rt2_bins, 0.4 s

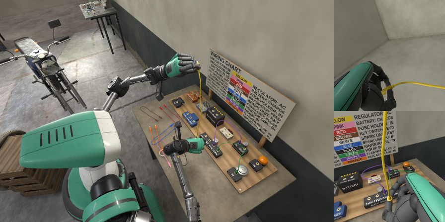R 533 -33 208, 39 56 -73, 82 -57 0, 1, tips 18 34 106, 18 57 108, 7 44 64, -10 41 57, -21 41 52. L 553 -3 624, 91 -42 0, 27 58 -77, 0, tips 18 -36 106, 19 -57 107, 6 -45 63, -10 -43 56, -22 -42 51. Base. Camera 210 -459 984, 26 64 -72, 89 -45 -8

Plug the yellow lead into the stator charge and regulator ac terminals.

0 130 124 147 110 108 126 255 128 128 128 128 128 128 128 128 128 128 129 127 128 128 128 127 137 106 109 153 119 255 128 128 128 128 128 128 128 128 128 128 128 128 128 128 128 128 128 128
